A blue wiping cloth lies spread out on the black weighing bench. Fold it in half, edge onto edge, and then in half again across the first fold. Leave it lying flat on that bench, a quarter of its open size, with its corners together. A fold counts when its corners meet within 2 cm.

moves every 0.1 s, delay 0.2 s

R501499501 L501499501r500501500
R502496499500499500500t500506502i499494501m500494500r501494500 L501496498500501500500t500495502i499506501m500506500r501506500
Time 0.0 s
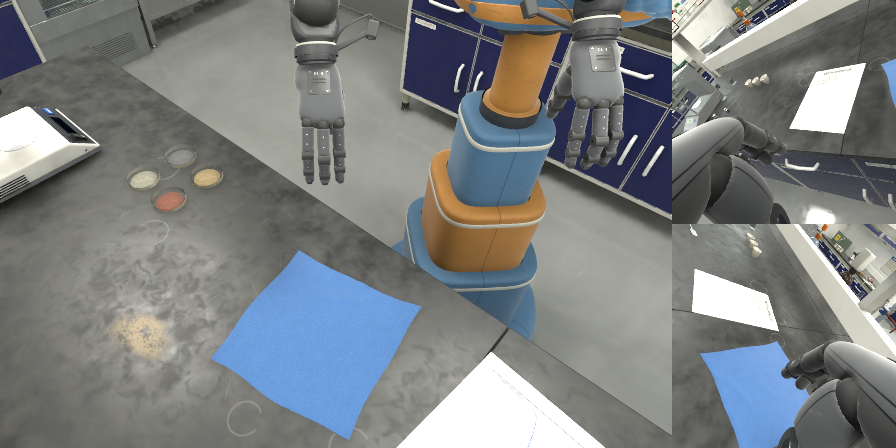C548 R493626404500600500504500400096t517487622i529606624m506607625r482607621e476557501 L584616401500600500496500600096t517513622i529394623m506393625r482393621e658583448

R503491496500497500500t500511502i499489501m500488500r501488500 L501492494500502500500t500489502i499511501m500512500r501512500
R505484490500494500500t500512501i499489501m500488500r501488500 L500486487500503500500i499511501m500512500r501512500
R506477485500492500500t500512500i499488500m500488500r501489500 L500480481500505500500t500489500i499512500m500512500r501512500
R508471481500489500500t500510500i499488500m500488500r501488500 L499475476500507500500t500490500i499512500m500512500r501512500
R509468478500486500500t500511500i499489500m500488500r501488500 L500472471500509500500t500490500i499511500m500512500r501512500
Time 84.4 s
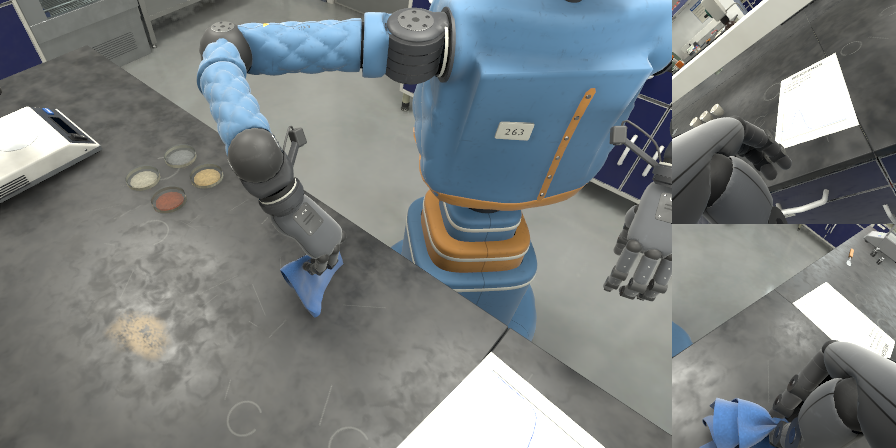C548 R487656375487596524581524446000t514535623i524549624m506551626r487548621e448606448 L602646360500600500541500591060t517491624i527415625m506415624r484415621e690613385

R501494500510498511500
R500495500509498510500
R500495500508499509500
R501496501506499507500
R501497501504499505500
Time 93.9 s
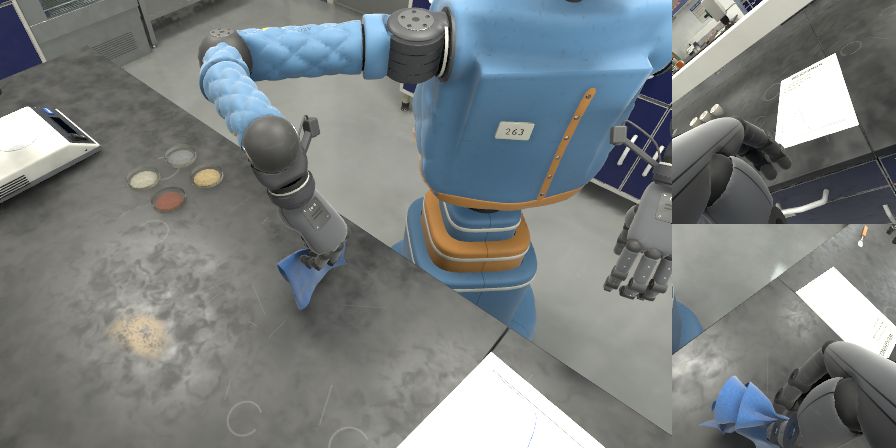C548 R487651374477594527577534446001t517537624i524555625m506554625r487548621e449606442 L602646360500600500541500591060t517491624i527415625m506415624r484415621e690613385

hold
hold
hold
hold
hold
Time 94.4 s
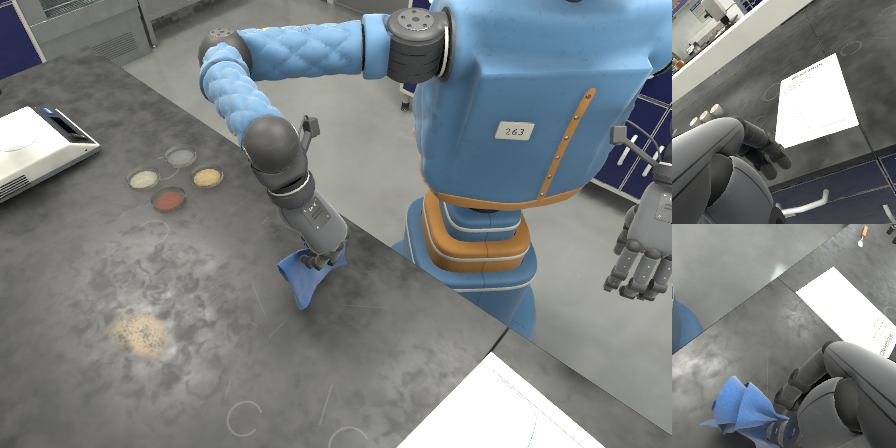C548 R487651374477594527577534446001t517537624i524555625m506554625r487548621e449606442 L602646360500600500541500591060t517491624i527415625m506415624r484415621e690613385

hold
hold
hold
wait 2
R505501498
R511504494500500501500
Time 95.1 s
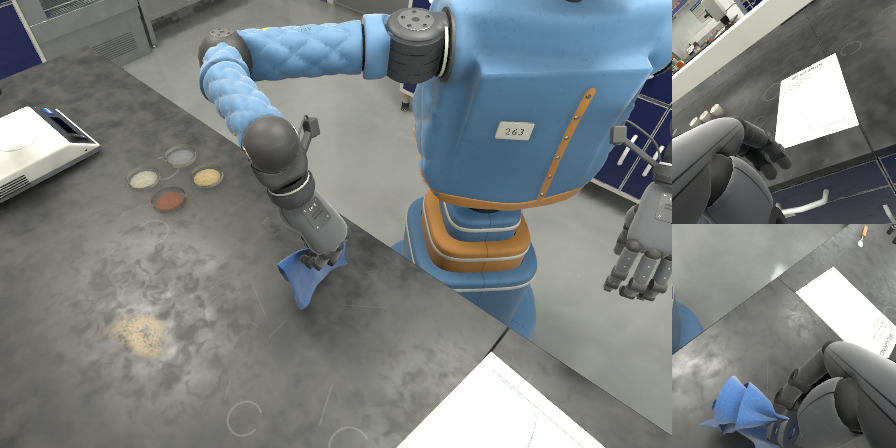C548 R487651374477594527577534446001t517537624i524555625m506554625r487548621e449606442 L602646360500600500541500591060t517491624i527415625m506415624r484415621e690613385

R517509489501500502500
R522512486501500503500
R524515485501500504500
R525517485501500505500
R525518484501500505500e513504465
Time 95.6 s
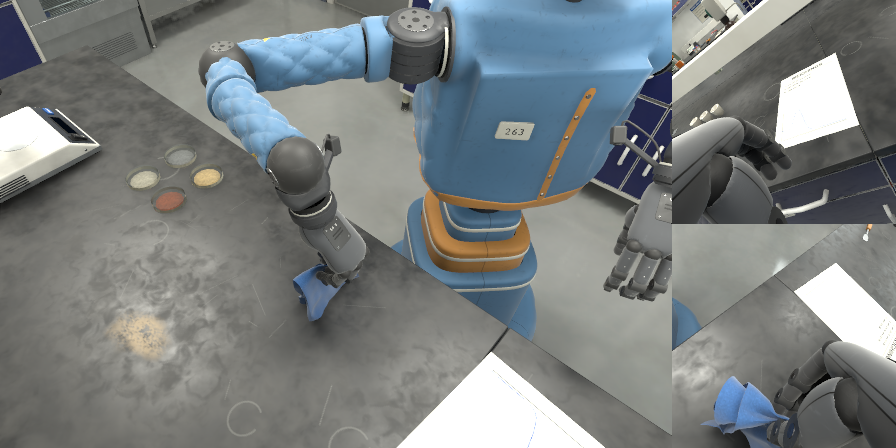C548 R494656368474592528576537447001t517537624i524555625m506554625r487548621e450607434 L602646360500600500541500591060t517491624i527415625m506415624r484415621e690613385

R525519484501500505500
R525519484501500506500
R525520485501500506500
R524520485501499506500
R524520485501499506500
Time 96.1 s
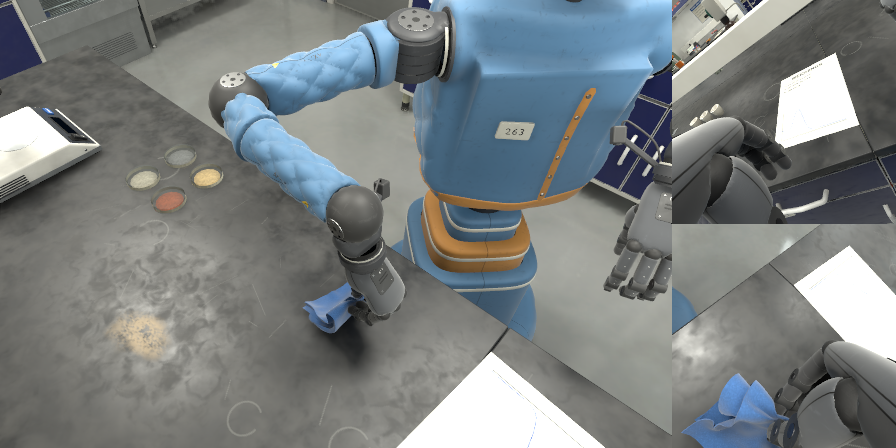C548 R507667359465588531571547448001t517537624i524555625m506554625r487548621e457610416 L602646360500600500541500591060t517491624i527415625m506415624r484415621e690613385

R523518486501500506500
R521516487501500505500
R517511490501500504500
R512507493
R507502497500500501500
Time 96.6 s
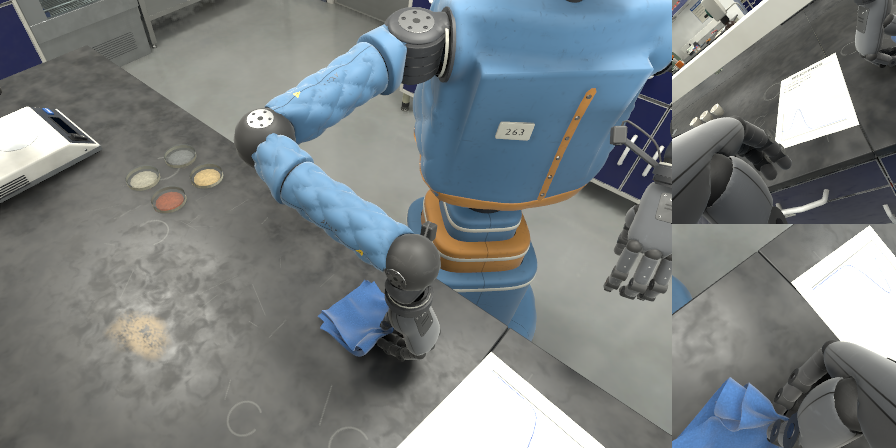C548 R519677350455583534566556450001t517537624i524555625m506554625r487548621e468615400 L602646360500600500541500591060t517491624i527415625m506415624r484415621e690613385

hold
hold
R500499501
hold
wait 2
R500499501
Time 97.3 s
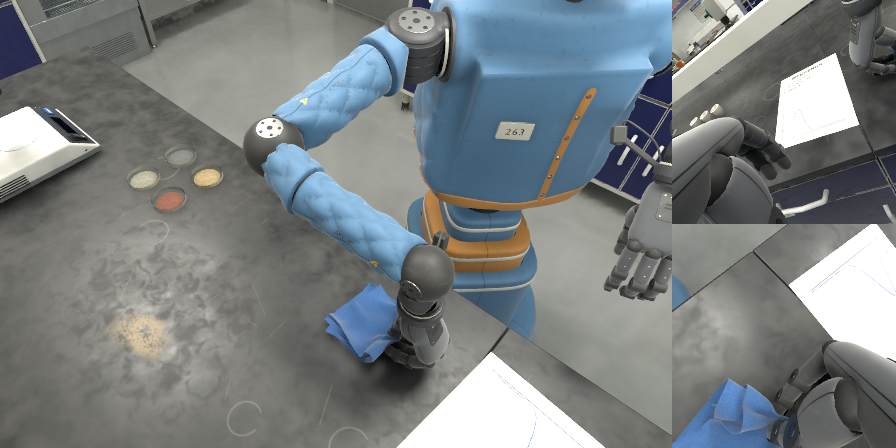C548 R521679349454582534565557451001t517537624i524555625m506554625r487548621e472617396 L602646360500600500541500591060t517491624i527415625m506415624r484415621e690613385

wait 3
R499498501t500501500i500499500m500500499r500501500
R498497502t500496500i500505500m500506500r499508500
R498496503t500491500i501510500m500511500r499515500
R498496503t500490500i501512500m500512500r498517500
R498496503r499511500
R498496503r499506500
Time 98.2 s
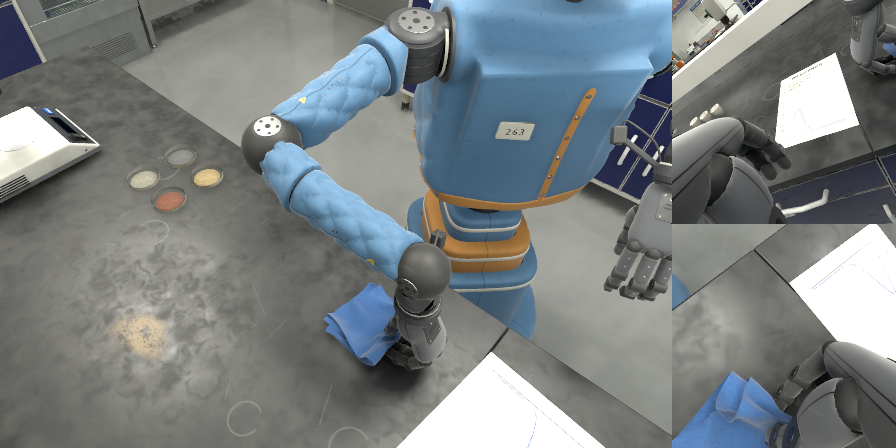C548 R520678349454582534565557451017t517530624i525563625m506563625r486561621e471616397 L602646360500600500541500591060t517491624i527415625m506415624r484415621e690613385

R498496503i500501500
R499496503
R502493500500500499500
R504490497499500498500
R503486495498500496500
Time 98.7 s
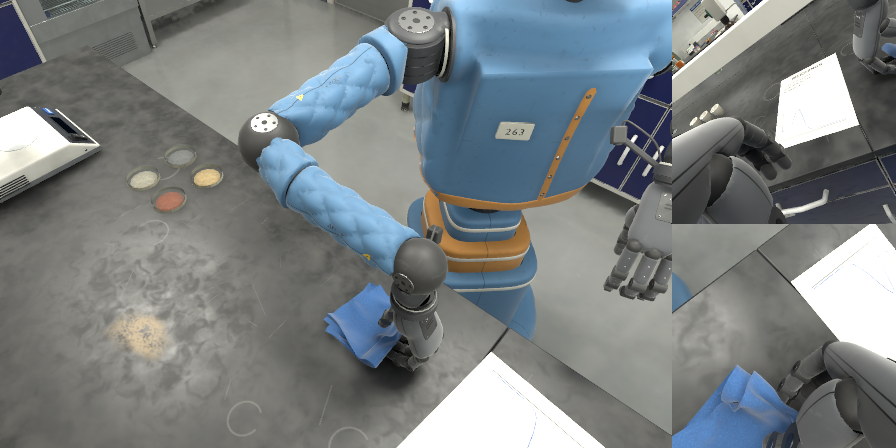C548 R519677350454582534566557451024t516526624i525567625m506567625r486567621e470616398 L602646360500600500541500591060t517491624i527415625m506415624r484415621e690613385

R501482494497500493500
R496483495497500492500
R492486496497500492500
R488490498498500492500
R487494499498500492500
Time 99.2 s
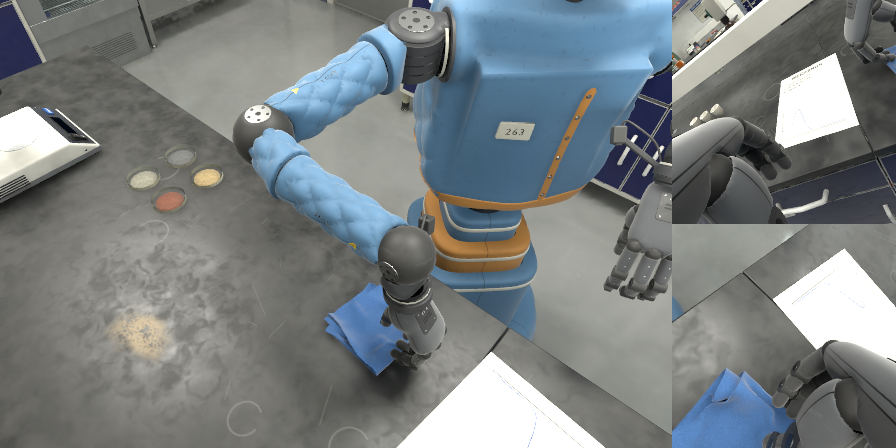C548 R519670347464588530571547448024t516526624i525567625m506567625r486567621e468614400 L602646360500600500541500591060t517491624i527415625m506415624r484415621e690613385

R487497500498501494500
R489499501498501496500
hold
R499499501
hold
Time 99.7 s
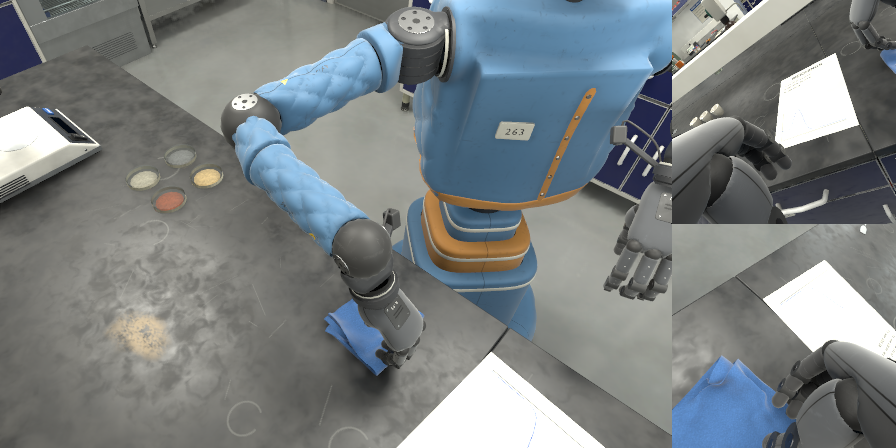C548 R513668346474593527576537446024t516526624i525567625m506567625r486567621e462614407 L602646360500600500541500591060t517491624i527415625m506415624r484415621e690613385

hold
hold
hold
R502498501
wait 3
R500498503500502500500t500496500i500504500m500505500r500505500
R500498504499505500500t500490500i501510500m500510500r499510500
